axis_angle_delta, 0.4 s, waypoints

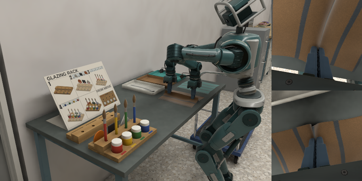R 427 31 28, 0 0 -100, -26 -97 0, 2. L 256 83 29, 1 0 -100, -27 -96 0, 2. Base. Camera 85 1570 614, 34 -87 -35, -93 -36 -1

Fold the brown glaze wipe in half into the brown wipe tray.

right position: 0.2 0.0 4.1; rotation: -0.66 0.32 -0.68 0.1; gripper: 0.0
left position: 0.2 -0.2 4.2; rotation: 0.77 0.60 0.23 0.2; gripper: 0.0
base: 0.0 0.0 0.0
